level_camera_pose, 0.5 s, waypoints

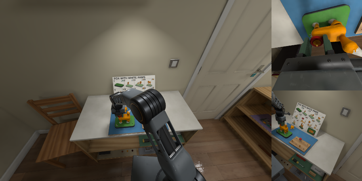R -129 633 426, 0 100 -1, 100 0 8, 37. Base. Camera 761, 0 66 75, 100 0 0
R468658356500600499600500508037 B500500500

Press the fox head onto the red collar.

R468655357500600499600500508049
